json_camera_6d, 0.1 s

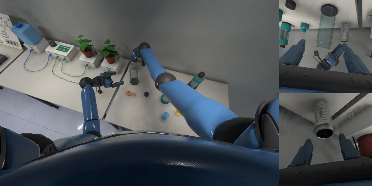R -40 -295 938, -32 -3 95, -82 52 -26, 64. L -153 -107 806, 70 -24 68, -59 -72 36, 94. Base. Camera 850, 0 -45 -90
{"right": {"position": [-0.040, -0.295, 0.938], "rotation": [0.481, 0.856, 0.190, -0.817, 0.516, -0.258], "gripper": 0.064}, "left": {"position": [-0.153, -0.107, 0.806], "rotation": [-0.402, 0.653, 0.642, -0.593, -0.720, 0.361], "gripper": 0.094}, "base": [0.000, 0.000, 0.000]}

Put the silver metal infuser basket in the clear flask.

{"right": {"position": [-0.043, -0.294, 0.953], "rotation": [0.486, 0.850, 0.203, -0.810, 0.525, -0.260], "gripper": 0.064}, "left": {"position": [-0.153, -0.108, 0.806], "rotation": [-0.402, 0.653, 0.642, -0.593, -0.720, 0.361], "gripper": 0.094}, "base": [0.000, 0.000, 0.000]}
